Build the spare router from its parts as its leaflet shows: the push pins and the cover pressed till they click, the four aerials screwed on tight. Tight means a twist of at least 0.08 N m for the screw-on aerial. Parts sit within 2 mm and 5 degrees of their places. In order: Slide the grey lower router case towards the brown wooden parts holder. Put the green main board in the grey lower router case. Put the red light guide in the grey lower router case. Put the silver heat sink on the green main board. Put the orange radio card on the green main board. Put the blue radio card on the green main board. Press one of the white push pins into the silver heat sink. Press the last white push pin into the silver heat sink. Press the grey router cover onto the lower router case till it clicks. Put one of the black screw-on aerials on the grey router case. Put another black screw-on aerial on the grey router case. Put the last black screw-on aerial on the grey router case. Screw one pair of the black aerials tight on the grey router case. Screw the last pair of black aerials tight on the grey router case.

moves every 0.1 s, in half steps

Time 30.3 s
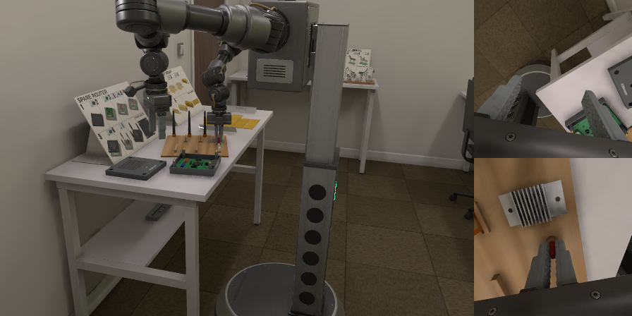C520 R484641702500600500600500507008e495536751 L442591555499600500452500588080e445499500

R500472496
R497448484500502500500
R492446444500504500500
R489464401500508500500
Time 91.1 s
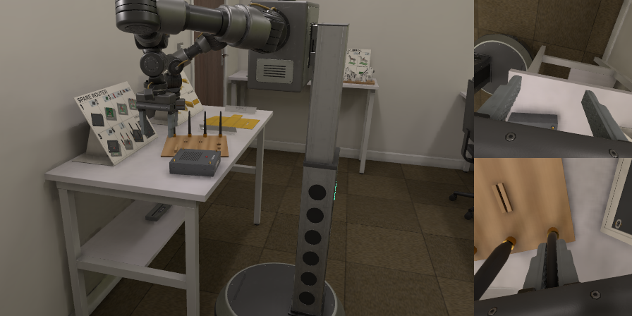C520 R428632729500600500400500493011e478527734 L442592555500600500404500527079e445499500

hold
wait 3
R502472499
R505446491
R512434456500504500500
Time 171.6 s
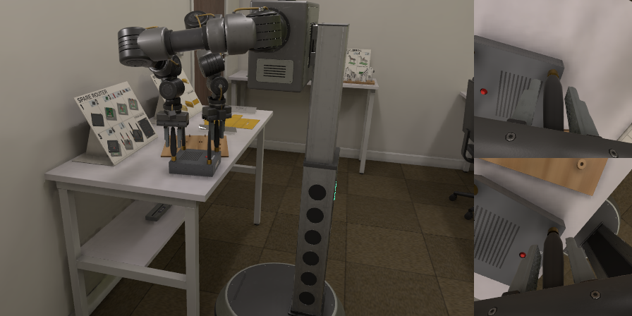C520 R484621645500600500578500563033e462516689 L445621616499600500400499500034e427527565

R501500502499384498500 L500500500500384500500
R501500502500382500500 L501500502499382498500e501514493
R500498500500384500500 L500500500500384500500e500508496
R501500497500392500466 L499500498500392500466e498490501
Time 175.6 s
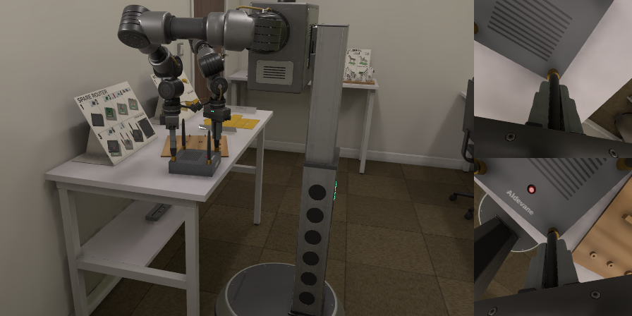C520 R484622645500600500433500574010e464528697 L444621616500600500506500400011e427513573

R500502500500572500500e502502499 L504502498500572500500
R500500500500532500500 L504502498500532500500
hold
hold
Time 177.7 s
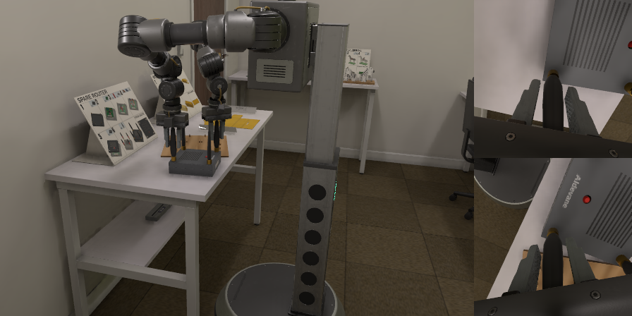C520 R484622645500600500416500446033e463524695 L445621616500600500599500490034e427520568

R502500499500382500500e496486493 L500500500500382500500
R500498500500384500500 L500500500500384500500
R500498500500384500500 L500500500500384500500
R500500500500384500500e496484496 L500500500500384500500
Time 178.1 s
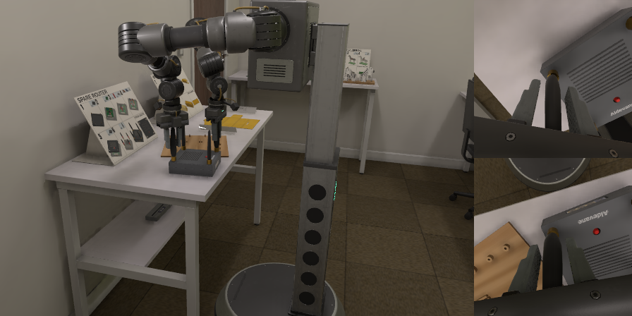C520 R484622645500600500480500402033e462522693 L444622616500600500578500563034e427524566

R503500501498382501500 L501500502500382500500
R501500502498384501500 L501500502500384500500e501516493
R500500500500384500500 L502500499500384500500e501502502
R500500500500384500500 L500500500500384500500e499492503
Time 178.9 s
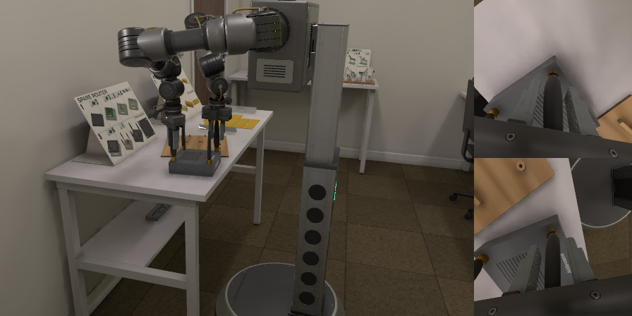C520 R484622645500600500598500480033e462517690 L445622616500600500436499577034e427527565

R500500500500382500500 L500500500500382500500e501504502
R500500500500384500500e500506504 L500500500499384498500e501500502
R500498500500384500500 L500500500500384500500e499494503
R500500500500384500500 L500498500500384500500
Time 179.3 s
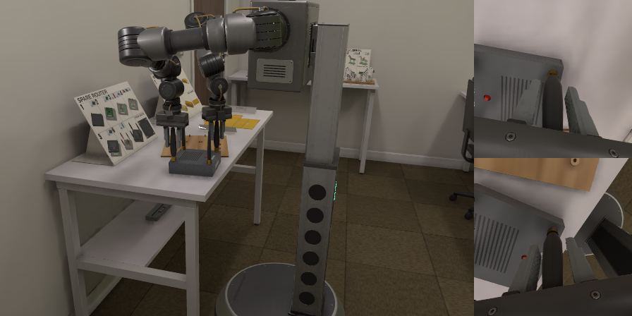C520 R484622645500600500583500555033e462517690 L444621616500600500400500509034e427526565

R500500500500382500500 L502500499500384500500e501504502
R500500500500384500500 L500500500500384500500e499492503
R500500500500382500500 L500500500500382500500
R500500500500390500466 L501500502500390500466e500506496
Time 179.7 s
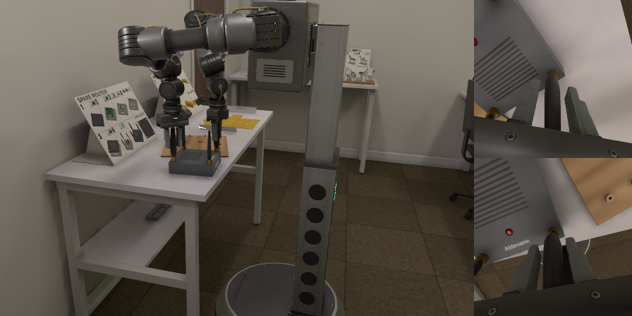C520 R484622645500600500520500598033e461515689 L444621616500600500423499436034e427526565

R500500500500428500500 L502500499500426500500
R500498500500470500500 L500500500500468500500
R501500502500494500500
L500500500
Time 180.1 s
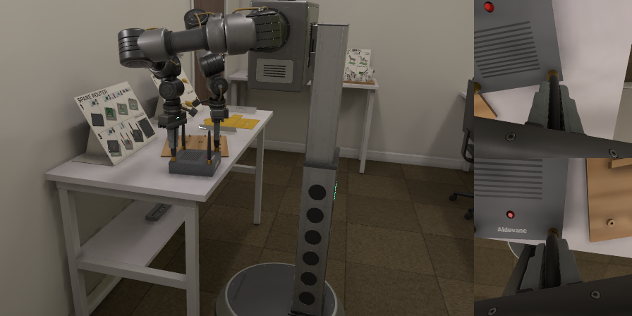C520 R484622645500600500487500599011e461514688 L445622616500600500448500415011e427528565

hold
R500500500500508500500 L500500500500508500500
R500500500500544500500 L500500500500544500500
R500500500500584500500 L500500500500584500500
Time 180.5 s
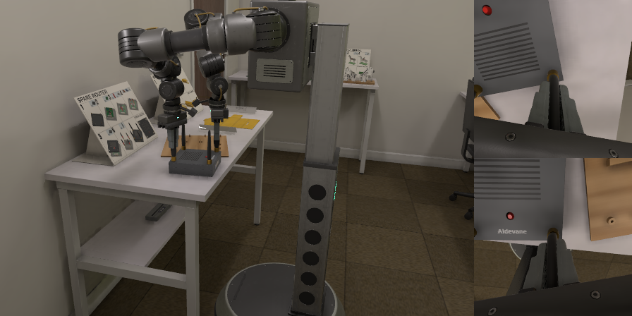C520 R484622645500600500497500600011e461515688 L445622616500600500440500420011e427527565

R500500500500610500500 L500500500500610500500e498478510
R500500500500614500500 L500500500500616500500
R500500500500616500500 L500500500500616500500
R500500500500616500500e501510506 L500500500500616500500
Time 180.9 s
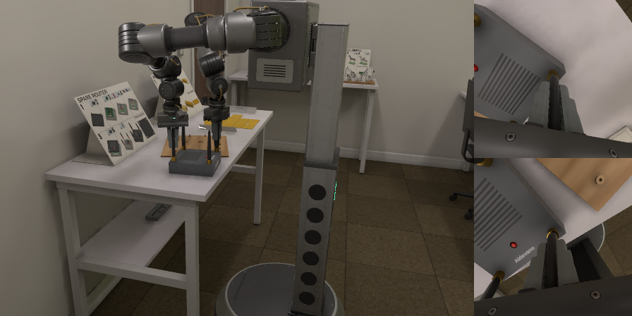C520 R484622645500600500566500575011e462517690 L445622616500600500401500484011e427524566

R500500500500618500500 L500500500500616500500e499478512
R502500499500618500500 L500500500500618500500
R500500500500616500500 L500500500500616500500
R500500500500616500500 L500500500500616500500e501478515
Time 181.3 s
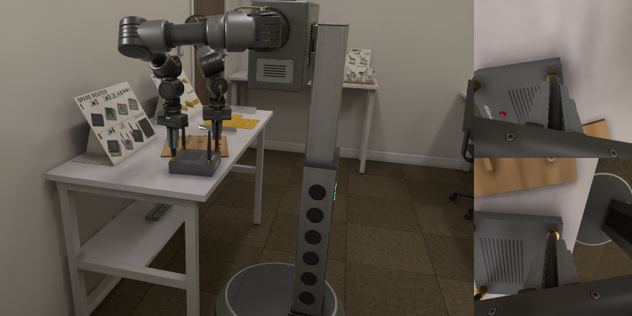C520 R484622645500600500600500505011e462520692 L445622616500600500419500559011e427520568

R500500500500616500500 L500500500500616500500
R500500500500618500500 L500500500500618500500
R500500500500616500500e502510508 L500500500500616500500
R500500500500616500500 L500500500500618500500
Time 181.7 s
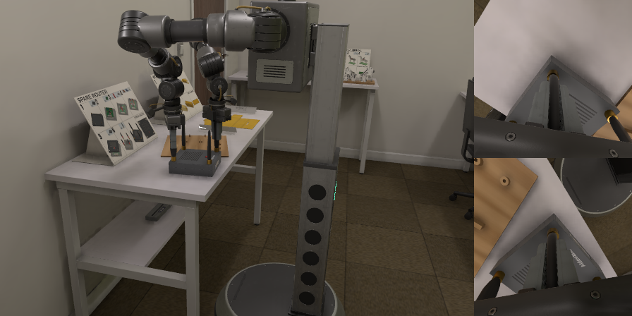C520 R484622645500600500575500434011e462522694 L445622616500600500483500599011e427516571

R500500500500618500500 L500500500500618500500
R500500500500618500500e502510508 L500500500500618500500e499498503
R500500500500618500500 L500500500500618500500
R500500500500618500500 L500500500500618500500e499504498
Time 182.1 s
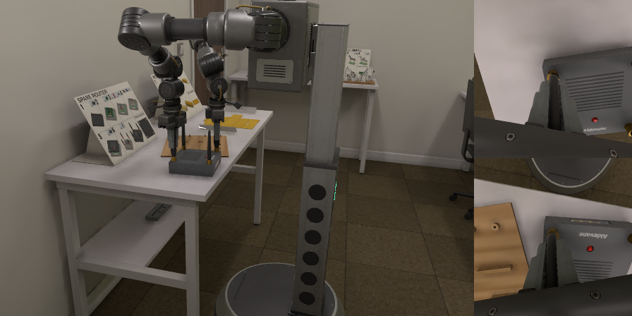C520 R484622645500600500505500400011e463525695 L445622616500600500559500581011e427514572

R500500500500616500500 L500500500500616500500
R500500500500616500500 L500500500500614500500
R500500500500616500500e504508503 L500500500500616500500e499502498
R500500500500616500500 L500500500500616500500
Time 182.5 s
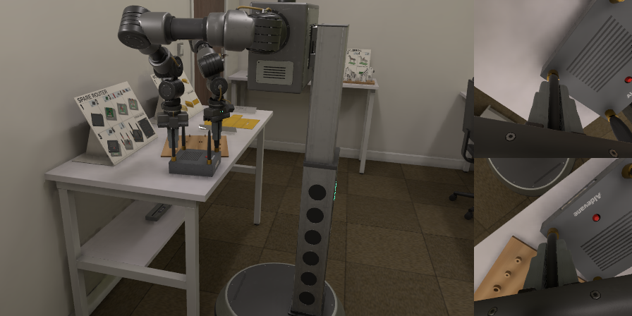C520 R484622645500600500433500426011e463527696 L445622616500600500599500516011e427513572

R500500500500616500500 L500500500500616500500e499500498
R500500500500618500500e498490492 L500500500500618500500e502506495
R500500500500616500500e496484488 L500500500500616500500
R500500500500616500500 L500500500500616500500
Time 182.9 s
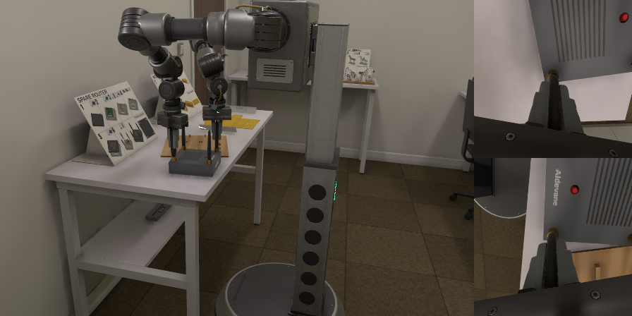C520 R484622645500600500400500495011e463526696 L445622616500600500581500442011e427514572

R500500500500616500500 L500500500500618500500e500502500
R500500500500616500500 L500500500500616500500
R500500500500618500500e502508504 L500500500500616500500
R500500500500612500500 L500500500500610500500
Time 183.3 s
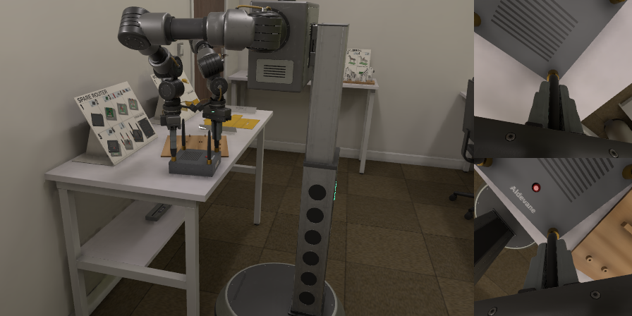C520 R484622645500600500426500567011e464528697 L445622616500600500516500401011e427513572

R500500500500574500500 L500500500500574500500
R500500500500532500500 L500500500500534500500
hold
hold
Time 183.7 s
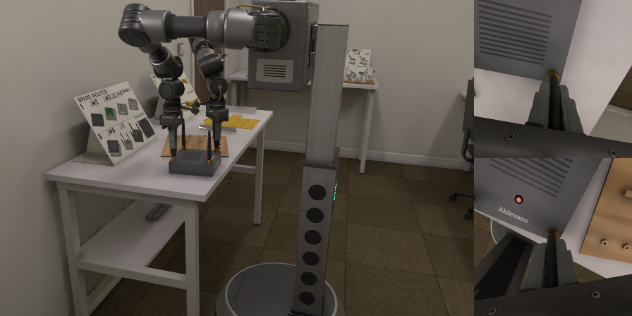C520 R484622645500600500451500587011e464529697 L445622616500600500483500401011e427512574

hold
R500500500500500500523 L500500500500498500523
hold
hold
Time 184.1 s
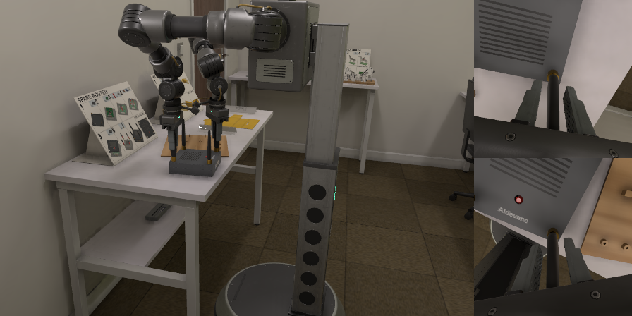C520 R484622645500600500451500587033e464529697 L445622616500600500484500401034e427512574

hold
R501500502500476500500 L500500500500478500500
R501500502500434500500 L500500500500436500500
R500500500500400500500 L500500500500400500500
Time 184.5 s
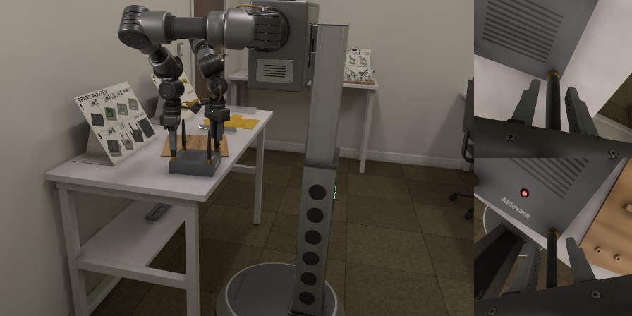C520 R484622646500600500429500571034e464529697 L444622616500600500510500401034e427513573

R501500497500386500500e496484491 L500500500500386500500
R502500499500384500500 L502500499500384500500
R500500500500384500500 L502500499500384500500
R500500500500384500500 L502500499500384500500
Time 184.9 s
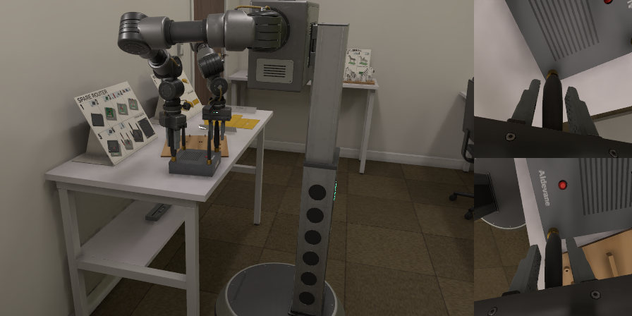C520 R484622645500600500400500501034e463526696 L445622616500600500577500436034e427517570

R500500500500382500500 L500500500500382500500
R500500500500384500500e496482491 L498500501500382500500
R500500500500382500500 L500500500500382500500
R500500500500382500500 L500500500500382500500
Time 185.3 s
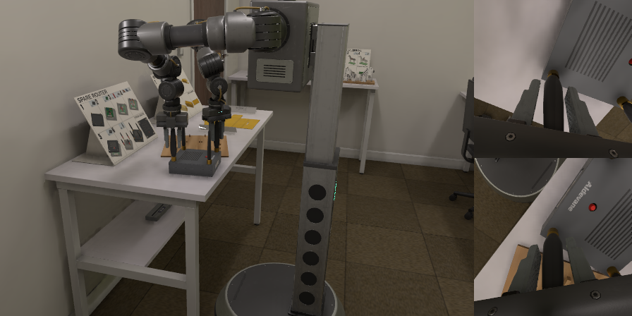C520 R484622645500600500429500430034e463524694 L445622616500600500599500510034e427522567

R500498500500384500500 L502500499500384500500e501516493
R501500502500384500500 L500500500500384500500
R501500502500382500500 L501500502500384500500
R500500500500382500500e496484493 L500500500500384500500
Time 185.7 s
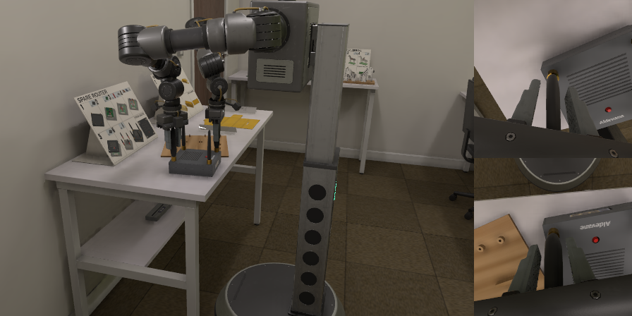C520 R484622645500600500499500400034e462522693 L445622616500600500564500577034e427525565

R499498498500382500500 L500500500500382500500
R500500500500384500500 L500500500500382500500e500500500
R502500499500382500500 L500500500500382500500e500492509
R502500499497382499500 L500498500500382500500
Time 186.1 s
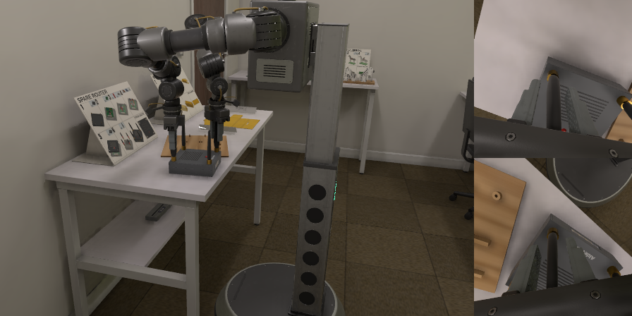C520 R484622645500600500571500429034e462519691 L444622616500600501490499599034e427526565

R501500502499382498500 L503500501500382500500e501504502
R499500503500384500500 L500500500500384500500e500496504
R499498498500384500500 L498500501500384500500
R500500500500384500500e501502502 L500500500499384498500e501506502
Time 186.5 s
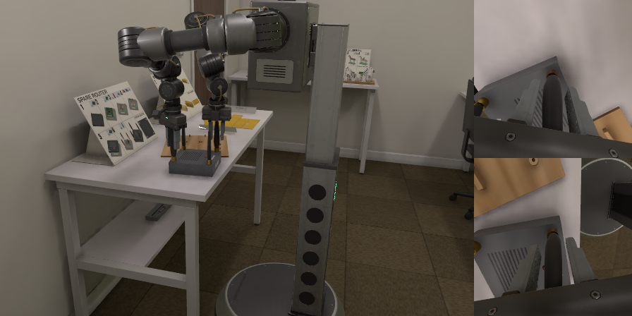C520 R484622645500600500600500500034e462517690 L444622616500600500423499563034e427527565

R500500500500384500500 L502500499499384498500e500494504
R500500500500382500500 L500500500500382500500
R500500500500382500500 L501500502500382500500e501506497
R502500499500382500500 L502502499500382500500e500496504
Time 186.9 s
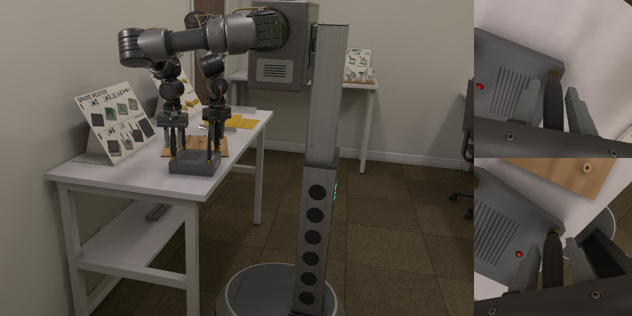C520 R484622645500600500571500571034e461516689 L445622617500600500401500489034e427527565

R502500499500382500500 L500498500500382500500
R500498500500384500500 L500498500500384500500e500500500
R501500502499384498500 L502500499500384500500
R500500500499408498466 L500500500500406500466
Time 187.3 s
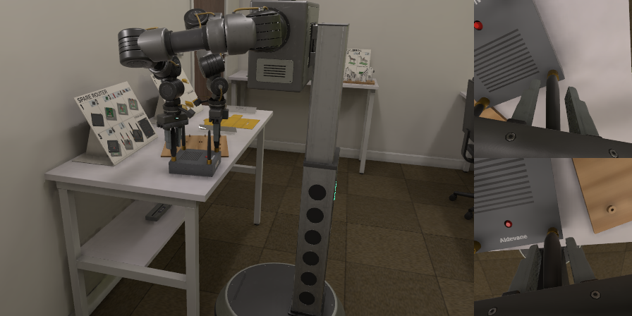C520 R484622645500600500501500600034e461514687 L445622616500600500436500423034e427527565

R500500500500448500500 L500500500500448500500
hold
hold
hold
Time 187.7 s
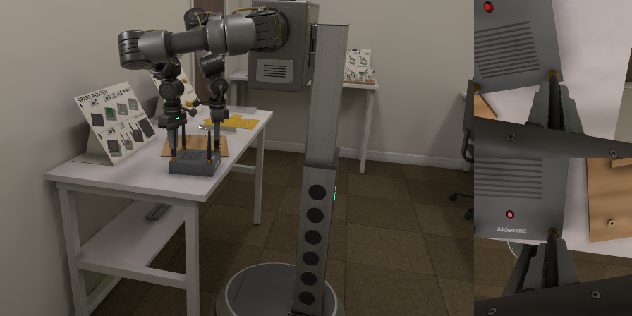C520 R484622645500600500487500599011e461514687 L445622616500600500448500415011e427529564

hold
R500500500500524500500 L500500500500524500500
R500500500500566500500 L500500500500564500500e498486505
R500500500500600500500 L500500500500600500500
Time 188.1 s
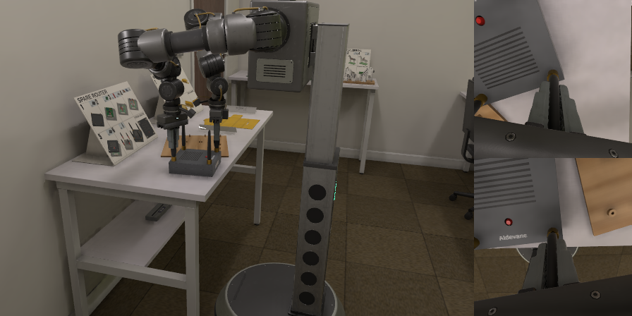C520 R484622645500600500514500599011e461514688 L445622616500600500427500432011e427528564

R500500500500614500500 L500500500500614500500
R500500500500616500500 L500500500500616500500e498480510
R500500500500616500500 L500500500500616500500
R500500500500616500500 L500500500500618500500
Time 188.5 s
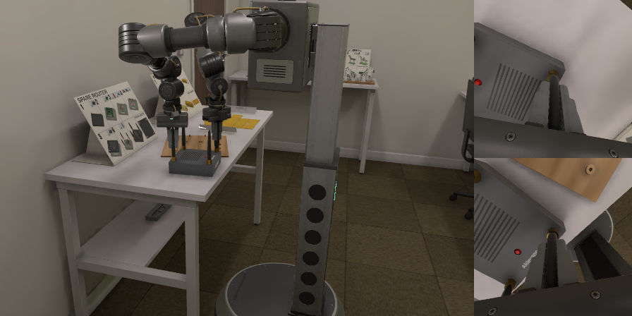C520 R484622645500600500580500560011e462517690 L445622616500600500400500503011e427524566

R500500500500616500500 L500500500500616500500e499476512
R500500500500616500500 L500500500500616500500
R500500500500616500500e501510511 L500500500500616500500
R500500500500618500500 L500500500500618500500
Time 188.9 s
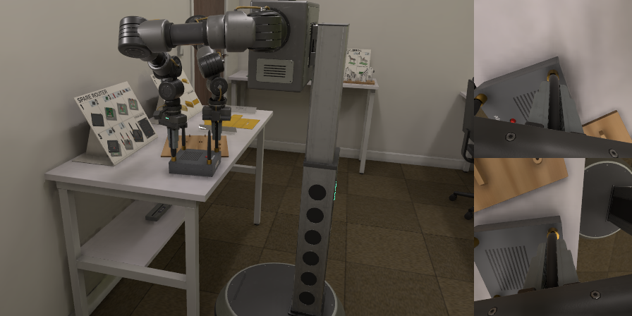C520 R484622645500600500599500486011e462520692 L445622616500600500432500573011e427520568

R500500500500616500500 L500500500500616500500
R500500500500616500500 L500500500500616500500
R500500500500616500500e501508506 L500500500500616500500e503478516
R500500500500616500500 L500500500500616500500
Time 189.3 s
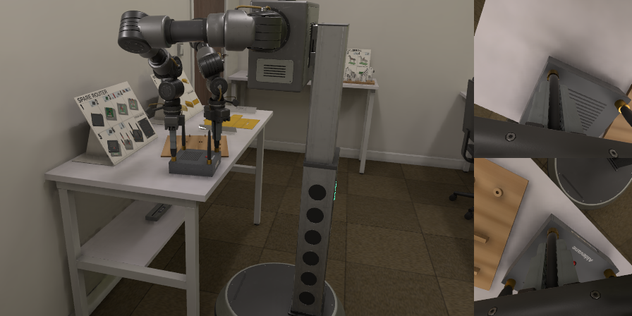C520 R484622645500600500560500420011e462522694 L445622616500600500504500600011e427516570

R500500500500616500500 L500500500500616500500
R500500500500616500500 L500500500500616500500e499498498
R500500500500618500500 L500500500500616500500
R500500500500616500500 L500500500500616500500e500502500
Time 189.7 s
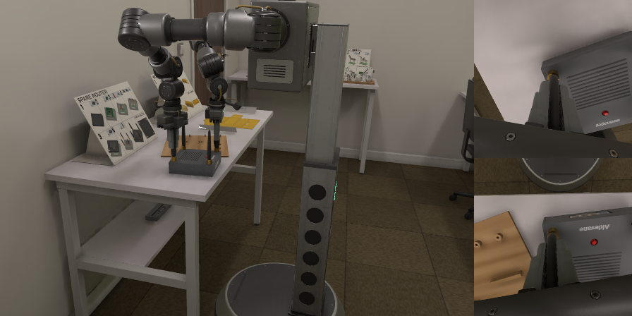C520 R484622645500600500486500401011e463525695 L445622616500600500573500568011e427515572

R500500500500616500500 L500500500500616500500e500502500
R500500500500616500500 L500500500500618500500
R500500500500616500500e502508504 L500500500500616500500e502498499
R500502500500616500500 L500500500500616500500e500502500
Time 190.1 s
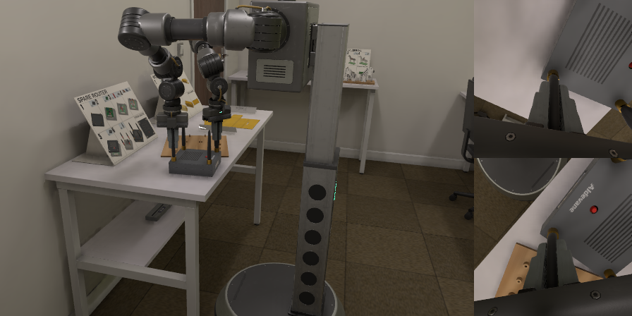C520 R484622645500600500420500440011e463527696 L445622616500600500600500496011e427514572

R500502500500616500500 L500500500500616500500
R500502500500618500500e497492495 L500500500500616500500e502504495
R500502500500618500500e496482491 L500500500500618500500
R500502500500616500500 L500500500500616500500
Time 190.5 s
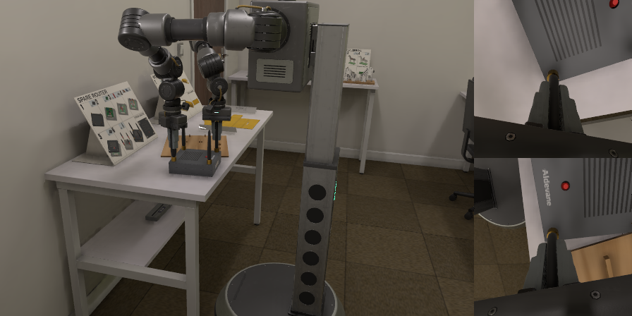C520 R484622645500600500401500514011e463526696 L445622616500600500568500427011e427515572

R500502500500616500500 L500502500500618500500
R500502500500618500500 L500502500500618500500
R500502500500618500500 L500502500500618500500
R500502500500594500500e502508504 L500502500500594500500
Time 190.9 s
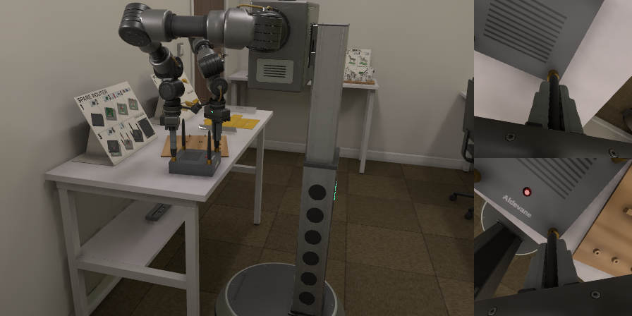C520 R484622645500600500440500580011e464529696 L445622616500600500497500400011e427511574

R500502500500552500500 L500502500500552500500
hold
R500502500500502500500
hold
R500502500500500500523 L500500500500500500523
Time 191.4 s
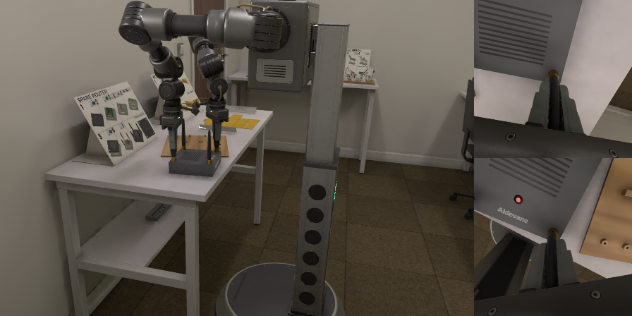C520 R484622645500600500452500587011e464529697 L445622616500600500483500401011e428510575

hold
hold
hold
hold
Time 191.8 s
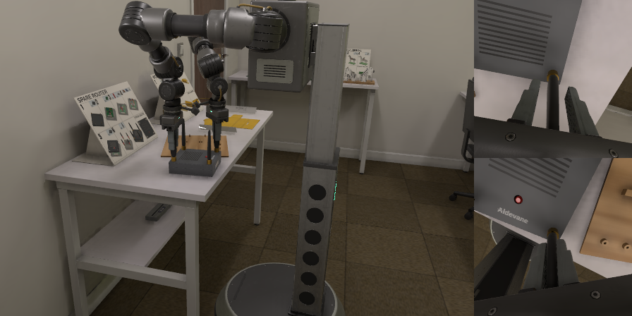C520 R484622645500600500452500588017e464529697 L445622616500600500483500401034e428510575

hold
hold
L500500500
R500498500500492500500 L500500500500492500500
R500498500500456500500 L500500500500456500500
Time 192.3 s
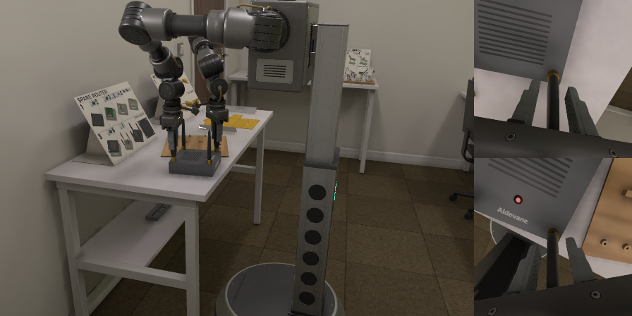C520 R484623645500600500450500587034e464529697 L445622616500600500484500401034e428510575

R500500500500414500500 L500500500500416500500
R502500499500390500500 L500500500500390500500
R500500500500384500500e496484493 L502502499500382500500
R500500500500382500500 L500500500500382500500
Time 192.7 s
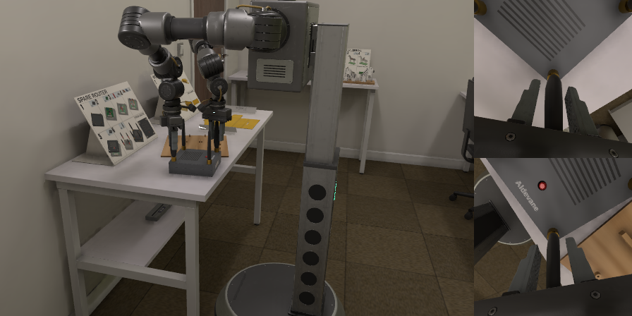C520 R484622645500600500408500539034e463527696 L444622616500600500547500412034e427514572

R500500500500384500500 L502500499500384500500
R500500500500382500500 L500500500500384500500
R500500500500384500500e496486493 L502500499500384500500e500516491
R501500502500382500500 L500500500500382500500
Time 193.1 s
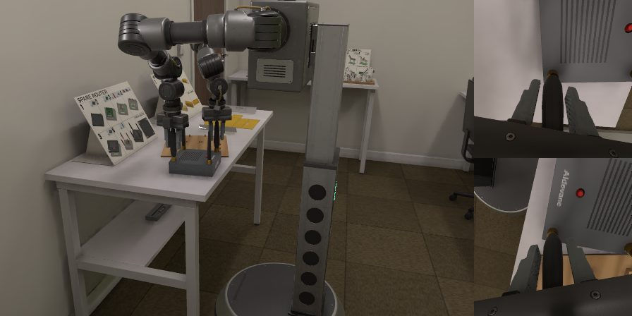C520 R484623645500600500407500463034e463525695 L445622616500600500596500470034e427518569

R502500499500382500500 L500500500500382500500
R500498500500384500500 L500500500500384500500
R500500500500384500500e497484490 L500500500500384500500
R500500500500384500500 L500500500500384500500
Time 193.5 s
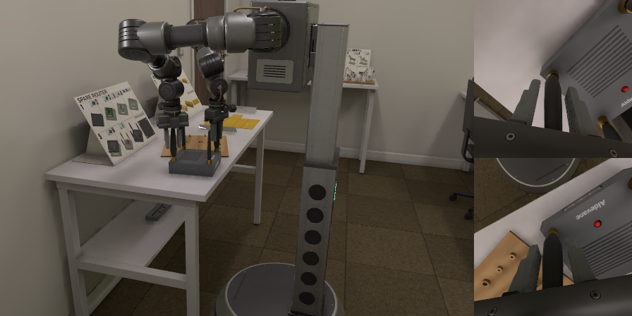C520 R484622645500600500461500408034e462522693 L445622616500600500588500547034e427522567

R500500500500382500500 L500502500500384500500
R500500500500384500500 L500500500500384500500
R500500500500392500466 L501500502500392500466e501514493
R500500500500428500500 L500500500500428500500
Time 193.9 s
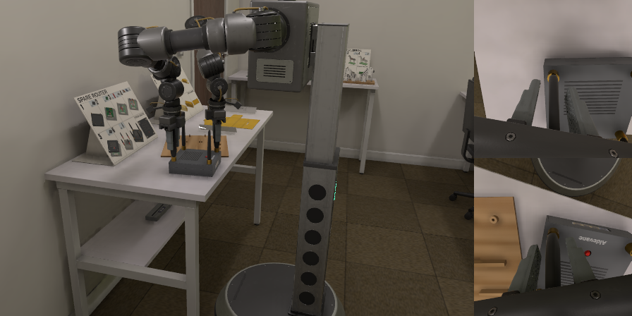C520 R484623645500600500536500407034e462520692 L445622616500600501531499595034e427526565

L500500500500466500500
R503500501500494500500
hold
hold
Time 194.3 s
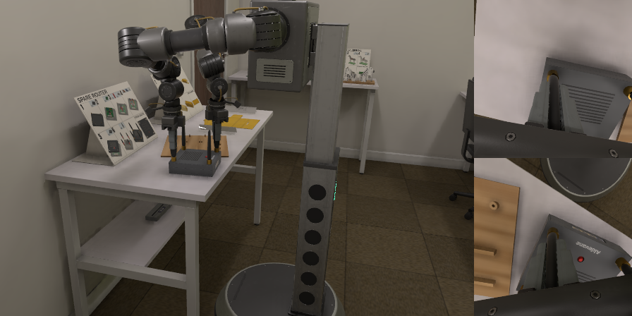C520 R484623645500600500549500413011e462520691 L444622616500600501516499599011e427527564

R501500502500508500500 L500500500498506501500
R501500502500544500500e498498505 L500500500498532501500
R501500502500586500500 L500500500500562500500
R501500502500612500500 L502500499500580500500
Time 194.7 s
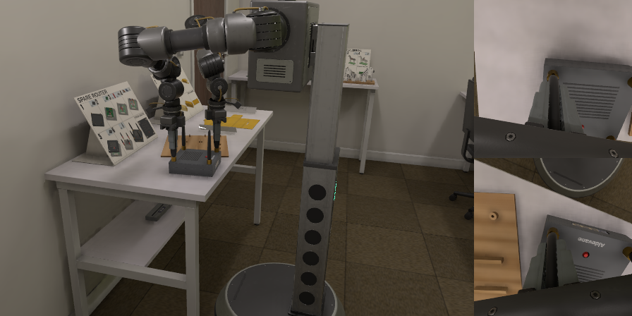C520 R484623645500600500525500403011e462520692 L444622616500600501535499594011e427526565

R502500499500618500500 L502500499500584500500
R502500499500618500500 L500500500500584500500
R502500499500618500500e502512508 L500500500500586500500
R502500499500620500500 L500500500500586500500
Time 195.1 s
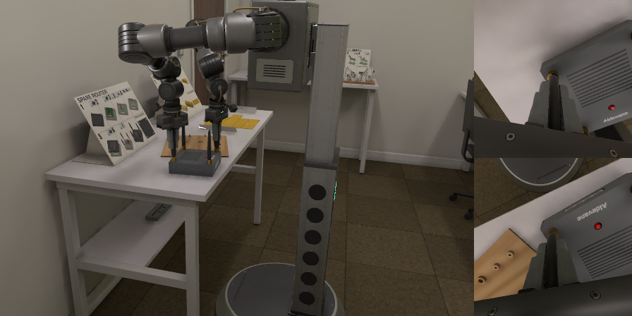C520 R484623645500600500448500415011e462523694 L445622616501600500580499560011e427524566

R502500499500618500500 L500500500500584500500e499478512
R500500500500618500500 L500500500500584500500
R500500500500616500500e502508504 L500500500501584502500
R500500500500616500500 L500498500501584502500
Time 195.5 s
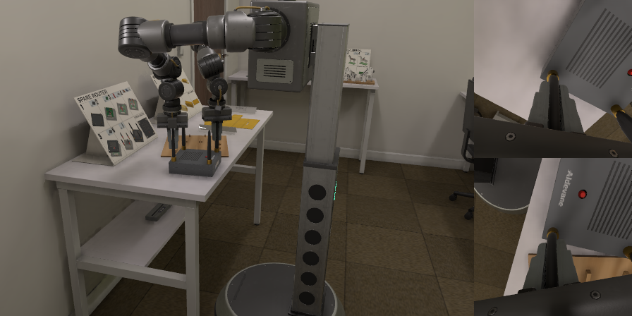C520 R484623645500600500403500477011e463526695 L445622616500600500600500507011e427520568

R500500500500610500500 L500498500500578500500
R500500500500574500500 L500498500500552500500
hold
hold
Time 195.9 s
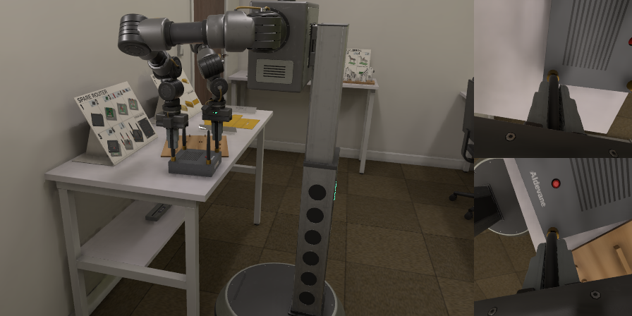C520 R484623645501600500404501527012e463527696 L444622617500600500596500472012e427518570

hold
R497500504501504502522 L504498496500504500522
hold
hold
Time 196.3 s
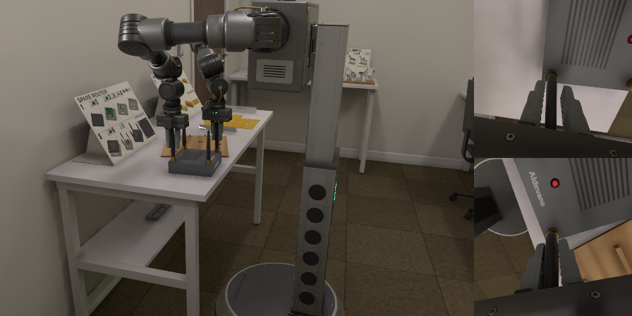C520 R484623645500600500404500528023e463527696 L445622616500600500596500471029e427518569

R498500501
R498496501500502500500 L500496500
R500474500 L500476500
R500450500 L500454500
